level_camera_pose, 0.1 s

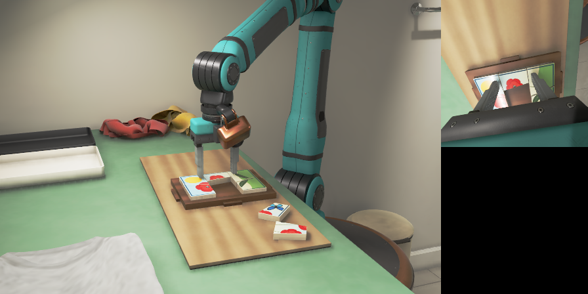R -11 413 1117, 0 100 0, 95 0 30, 68. Camera 459, 0 31 95, 100 1 0
R497603529500600500595500530068

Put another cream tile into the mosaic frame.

R499599527500600500593500537079
